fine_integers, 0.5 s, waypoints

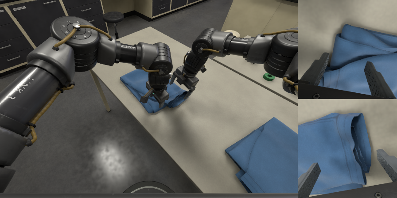R 616 -159 83, 5 19 -98, -79 -59 -16, 104. L 546 -37 79, 19 -1 -98, 81 57 15, 66. Base. Head 0 52. Camera 125 0 627, 62 0 -79, 0 -100 0
61589,-15878,8258,-26383,13114,569,10372,54640,-3741,7868,13711,26261,1227,6551,0,0,0,3,9063

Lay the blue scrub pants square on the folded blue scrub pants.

61561,-15853,2737,-26385,13106,570,10372,54626,-3809,2307,13678,26206,1280,6551,2,0,2,8,9063
